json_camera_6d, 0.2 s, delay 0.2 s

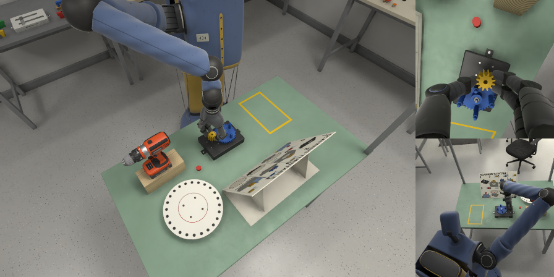R 22 -19 1087, 2 55 84, -75 -55 38, 28, tips 0 -26 176, 15 25 178, -15 24 178. Base. Camera 1853, -3 -55 -83
{"arm": {"position": [0.022, -0.019, 1.087], "rotation": [-0.663, 0.636, -0.395, -0.748, -0.545, 0.377], "gripper": 0.028, "thumb": [0.000, -0.026, 0.176], "index": [0.015, 0.025, 0.178], "middle": [-0.015, 0.024, 0.178]}, "base": [0.000, 0.000, 0.000]}

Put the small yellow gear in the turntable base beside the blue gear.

{"arm": {"position": [0.022, -0.012, 1.096], "rotation": [-0.663, 0.636, -0.395, -0.748, -0.545, 0.379], "gripper": 0.014, "thumb": [0.000, -0.001, 0.166], "index": [0.015, 0.007, 0.171], "middle": [-0.015, 0.004, 0.171]}, "base": [0.000, 0.000, 0.000]}
